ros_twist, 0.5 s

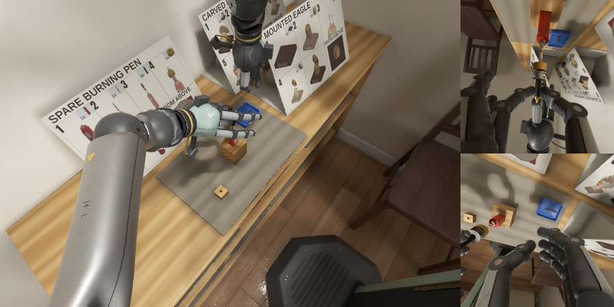R 586 -127 229, 2 -6 -100, 42 -90 6, 4, tips 0 -12 145, 23 9 147, 0 10 147, -23 9 147. L 561 -15 237, -1 -85 -52, 100 1 -4, 5, tips 0 13 145, 23 -78 145, 0 -10 146, -23 -78 145. Base. Camera 266 284 717, 37 -37 -85, -75 -66 -5

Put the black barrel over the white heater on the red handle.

right_twist: {linear: {x: 0.000, y: -0.001, z: 0.000}, angular: {x: 0.00, y: 0.00, z: 0.00}}
right_gripper: {position: 0.003}
right_thumb: {thumb_x: 0.000, thumb_y: 0.000, thumb_z: 0.000}
right_index: {index_x: 0.000, index_y: 0.000, index_z: 0.000}
right_middle: {middle_x: 0.000, middle_y: 0.000, middle_z: 0.000}
right_ring: {ring_x: 0.000, ring_y: 0.000, ring_z: 0.000}
left_twist: {linear: {x: 0.000, y: 0.001, z: -0.011}, angular: {x: -0.02, y: -0.01, z: 0.00}}
left_gripper: {position: 0.000}
left_thumb: {thumb_x: 0.000, thumb_y: 0.000, thumb_z: 0.000}
left_index: {index_x: 0.000, index_y: 0.000, index_z: 0.000}
left_middle: {middle_x: 0.000, middle_y: 0.000, middle_z: 0.000}
left_ring: {ring_x: 0.000, ring_y: 0.000, ring_z: 0.000}
cmd_vel: {linear: {x: 0.000, y: 0.000}, angular: {z: 0.000}}
